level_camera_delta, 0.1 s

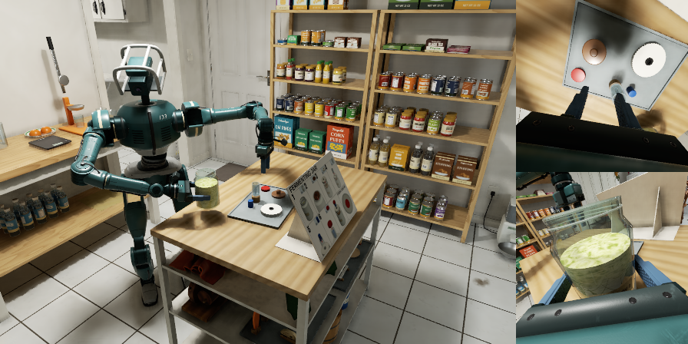R -228 725 1370, 97 14 21, 20 2 -98, 104. L 31 680 1510, -1 100 0, -33 0 -95, 48. Base. Camera 840, 0 42 91, 100 1 0

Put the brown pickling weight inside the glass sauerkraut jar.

R501523499500500499490 L540534509500493499500 B500500500
